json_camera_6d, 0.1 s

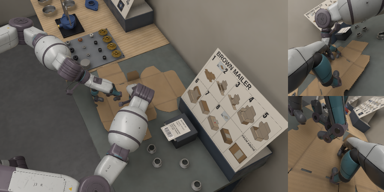R -53 39 1451, 1 59 81, -24 -78 57, 31, tips 24 23 135, 24 93 136, 9 55 93. L -170 22 1366, 18 58 79, -98 8 16, 28, tips 22 -25 132, 24 -93 135, 8 -54 93. Base. Camera 1201, 0 -59 -81
{"right": {"position": [-0.053, 0.039, 1.451], "rotation": [-0.970, 0.203, -0.137, -0.245, -0.782, 0.573], "gripper": 0.031, "thumb": [0.024, 0.023, 0.135], "index": [0.024, 0.093, 0.136], "middle": [0.009, 0.055, 0.093]}, "left": {"position": [-0.170, 0.022, 1.366], "rotation": [-0.030, 0.808, -0.589, -0.984, 0.081, 0.162], "gripper": 0.028, "thumb": [0.022, -0.025, 0.132], "index": [0.024, -0.093, 0.135], "middle": [0.008, -0.054, 0.093]}, "base": [0.000, 0.000, 0.000]}

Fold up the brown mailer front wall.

{"right": {"position": [-0.055, 0.051, 1.464], "rotation": [-0.967, 0.209, -0.142, -0.252, -0.759, 0.600], "gripper": 0.035, "thumb": [0.024, 0.022, 0.135], "index": [0.023, 0.101, 0.141], "middle": [0.009, 0.054, 0.093]}, "left": {"position": [-0.195, 0.017, 1.380], "rotation": [0.007, 0.808, -0.588, -0.984, 0.110, 0.139], "gripper": 0.029, "thumb": [0.024, -0.024, 0.133], "index": [0.024, -0.093, 0.135], "middle": [0.008, -0.054, 0.093]}, "base": [0.000, 0.000, 0.000]}
